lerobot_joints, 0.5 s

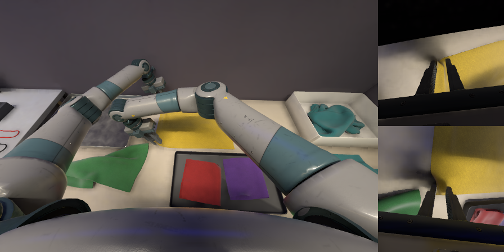R joints 74 -20 -102 71 -101 99 -85, 456 182 29, 0 -35 -94, -1 -94 35, 24. L joints 61 26 -61 62 78 -81 28, 738 172 30, 0 -35 -94, -1 -94 35, 24. Torso joints 746. Base. Camera 128 6 659, 56 2 -83, 3 -100 0
{"right_j1.pos": 73.7, "right_j2.pos": -20.2, "right_j3.pos": -102.3, "right_j4.pos": 71.1, "right_j5.pos": -101.2, "right_j6.pos": 99.2, "right_j7.pos": -85.0, "right_grip.pos": 19, "left_j1.pos": 61.5, "left_j2.pos": 25.9, "left_j3.pos": -60.6, "left_j4.pos": 62.5, "left_j5.pos": 77.9, "left_j6.pos": -81.4, "left_j7.pos": 27.6, "left_grip.pos": 19, "t1.pos": 745.9, "forward.pos": 0.0, "left.pos": 0.0, "turn_left.pos": 0.0}

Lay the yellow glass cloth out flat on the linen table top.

{"right_j1.pos": 74.4, "right_j2.pos": -12.8, "right_j3.pos": -96.5, "right_j4.pos": 83.3, "right_j5.pos": -104.4, "right_j6.pos": 89.3, "right_j7.pos": -81.8, "right_grip.pos": 22, "left_j1.pos": 67.5, "left_j2.pos": 24.5, "left_j3.pos": -68.4, "left_j4.pos": 65.1, "left_j5.pos": 69.8, "left_j6.pos": -89.2, "left_j7.pos": 35.6, "left_grip.pos": 23, "t1.pos": 747.9, "forward.pos": 0.0, "left.pos": 0.0, "turn_left.pos": 0.0}
